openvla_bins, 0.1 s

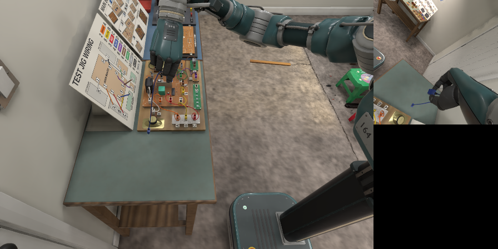R -50 -136 611, -21 56 80, 2 82 -57, 3, tips 16 34 124, 16 60 126, 7 45 63, -11 43 56, -22 42 51. Base. Camera 1550, 1 -57 -82

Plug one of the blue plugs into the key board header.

139 128 129 128 124 131 0 128 128 128 128 128 128 128 128 128 128 128 128 128 128 128 128 128 128
